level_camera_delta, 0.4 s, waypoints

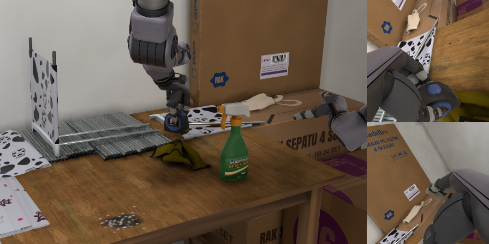R 353 443 1382, -59 26 77, 73 -25 64, 96, tips 15 -12 123, 26 105 124, 5 107 125, -16 106 122, -39 99 105. L -9 523 1528, 0 100 1, -49 0 -87, 26, tips 15 -23 124, 22 -64 125, 5 -64 125, -12 -63 121, -31 -61 110. Base. Camera 655, 0 33 94, 100 -1 0

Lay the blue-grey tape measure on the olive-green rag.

R501499501500500500499t500500500i500501500m500501499r500500500l499503498 L499525503500485500485t504461484i498522491m500510496r501506499l500499500 B500500500
